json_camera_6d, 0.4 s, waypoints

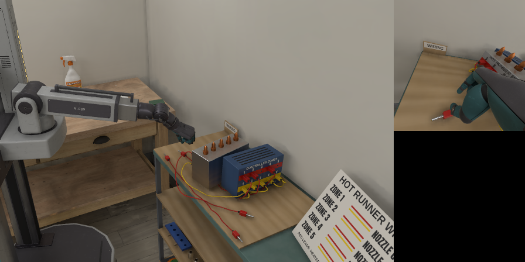R -47 50 1868, 0 69 72, 100 2 -1, 11, tips 15 27 122, 15 69 123, 6 37 87, -8 31 78, -18 33 70. Base. Camera 1884, 1 -88 -48
{"arm": {"position": [-0.047, 0.050, 1.868], "rotation": [0.027, -0.724, 0.689, 1.000, 0.023, -0.015], "gripper": 0.011, "thumb": [0.015, 0.027, 0.122], "index": [0.015, 0.069, 0.123], "middle": [0.006, 0.037, 0.087], "ring": [-0.008, 0.031, 0.078], "little": [-0.018, 0.033, 0.070]}, "base": [0.000, 0.000, 0.000]}

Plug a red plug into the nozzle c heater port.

{"arm": {"position": [-0.054, 0.075, 1.878], "rotation": [-0.430, -0.685, 0.588, 0.890, -0.213, 0.404], "gripper": 0.011, "thumb": [0.015, 0.027, 0.122], "index": [0.015, 0.069, 0.123], "middle": [0.006, 0.036, 0.086], "ring": [-0.008, 0.031, 0.077], "little": [-0.018, 0.033, 0.070]}, "base": [0.000, 0.000, 0.000]}
